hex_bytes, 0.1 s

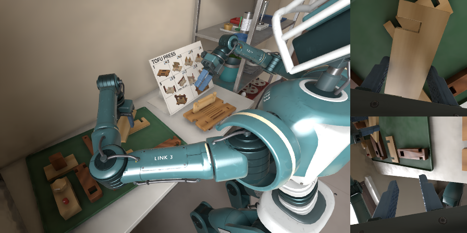R 116 391 665, -52 71 -47, 52 71 48, 34. L -196 524 567, 7 99 13, 99 -5 -11, 59. Base. Camera 1448, 2 64 76, 100 -3 0

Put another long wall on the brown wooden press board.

800800800800800800AFF82684F7E57E08208E88E3800800800
